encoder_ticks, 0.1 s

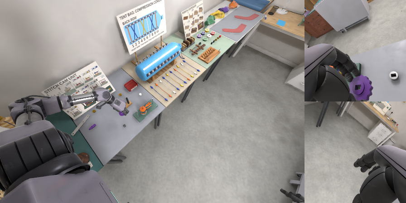R joints -8 59 125 41 -69 32, 455 -425 329, 0 0 -100, 100 0 0, 96, tips 15 -12 123, 26 105 124, 5 106 125, -16 106 122, -40 102 103. L joints -31 62 103 96 -48 -75, 277 444 113, -1 1 -100, -42 91 1, 43, tips 14 -18 124, 23 -76 125, 5 -75 125, -12 -43 56, -28 -41 51. Torso joints 802. Base. Head 45 62. Camera 205 46 916, 33 33 -88, 71 -71 0
1960,2714,3470,2510,1267,2408,96,15,-12,123,26,105,124,5,106,125,-16,106,122,-40,102,103,1690,2753,3216,3136,1498,1195,43,14,-18,124,23,-76,125,5,-75,125,-12,-43,56,-28,-41,51,802,0,0,2048,2561,2754

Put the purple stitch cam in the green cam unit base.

1960,2714,3470,2510,1267,2408,96,15,-12,123,26,105,124,5,106,125,-16,106,122,-40,102,103,1716,2771,3285,3092,1480,1291,28,16,-29,123,22,-71,124,5,-69,124,-12,-43,56,-28,-41,51,802,0,0,2048,2562,2752
